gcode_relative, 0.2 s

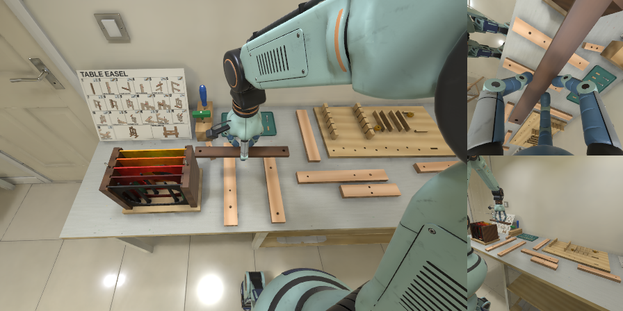R 376 203 270, 0 0 -100, 100 6 0, 33, tips 0 -31 147, 17 11 146, -19 12 145. Base. Camera 40 214 742, 54 2 -84, 5 -100 0

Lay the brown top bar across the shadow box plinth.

G91 G1 X0.0 Y0.0 Z0.0 A0.0 B0.0 C0.0 S17.8
M100 (base) -2.0 32.5 -0.1
